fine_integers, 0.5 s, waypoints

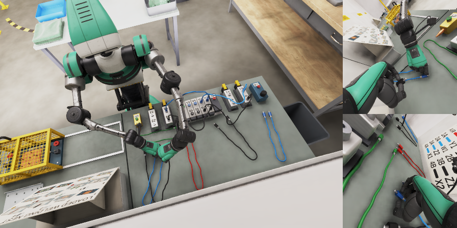R 609 111 -1, 24 -8 -97, 31 95 0, 11, tips 17 28 106, 17 65 108, 6 44 74, -10 40 66, -21 39 60. L 679 185 150, 14 0 -99, 4 100 0, 3, tips 19 -34 106, 18 -58 108, 7 -45 63, -10 -43 56, -22 -42 51. Base. Camera 888 234 992, -46 3 -89, 25 96 -9
60911,11057,-85,4612,28499,-535,1135,1724,2816,10647,1744,6543,10757,644,4358,7438,-963,3990,6624,-2126,3902,5955,67919,18531,15023,530,30024,3,274,1887,-3373,10624,1831,-5814,10783,661,-4479,6260,-1045,-4269,5584,-2190,-4182,5054,0,0,0

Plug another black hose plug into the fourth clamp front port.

60909,11058,-83,4611,28498,-534,396,1724,3316,10647,1744,6043,10757,607,4365,7416,-967,3997,6595,-2107,3902,5962,67936,18546,15013,522,30017,2,0,1894,-3974,10335,1948,-5190,10434,662,-4460,6322,-1068,-4291,5569,-2144,-4183,5038,5,7,0
